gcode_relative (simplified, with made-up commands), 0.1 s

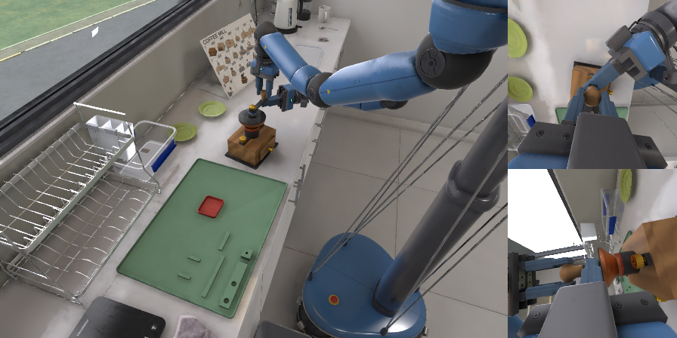R 619 -61 1037, 58 81 -1, -1 -1 -100, 0. L 618 -62 1084, 0 -1 -100, -100 0 0, 30. Base. Camera 91 845 1737, 37 -59 -71, -84 -54 1

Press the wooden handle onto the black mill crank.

T1 G91 G1 X0.0 Y0.0 Z0.4
T2 G91 G1 X-0.3 Y0.3 Z-0.7 A0.0 B0.0 C0.0 S0.0
